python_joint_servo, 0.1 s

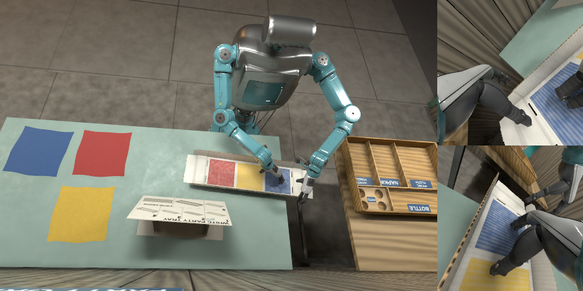R joints 56 0 -57 61 50 -55 -22, 545 79 815, 7 0 -100, 42 91 2, 96, tips 16 -10 122, 21 106 124, 4 106 125. L joints 80 36 -89 76 54 -49 44, 637 206 873, 0 0 -100, -99 15 0, 96, tips 20 7 125, 21 -105 125, 4 -105 125. Torso joints 305. Base. Camera 960 -376 2076, -42 11 -90, 0 99 13
right.servo_j([0.984, -0.003, -1.003, 1.066, 0.864, -0.960, -0.378])
right.gripper.move(0.096)
right.move_thumb(0.016, -0.010, 0.122)
right.move_index(0.021, 0.106, 0.124)
right.move_middle(0.004, 0.106, 0.125)
left.servo_j([1.405, 0.625, -1.550, 1.326, 0.935, -0.856, 0.773])
left.gripper.move(0.096)
left.move_thumb(0.020, 0.007, 0.125)
left.move_index(0.021, -0.105, 0.125)
left.move_middle(0.004, -0.105, 0.125)
torso.move(0.305)
base.move(0.000, 0.000, 0.000)

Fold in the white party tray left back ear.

right.servo_j([0.978, -0.017, -1.013, 1.009, 0.862, -0.955, -0.391])
right.gripper.move(0.087)
right.move_thumb(0.019, -0.007, 0.123)
right.move_middle(0.002, 0.101, 0.126)
left.servo_j([1.405, 0.620, -1.550, 1.313, 0.943, -0.853, 0.763])
left.move_thumb(0.016, 0.012, 0.123)
left.move_index(0.021, -0.106, 0.124)
left.move_middle(0.004, -0.106, 0.125)
torso.move(0.304)
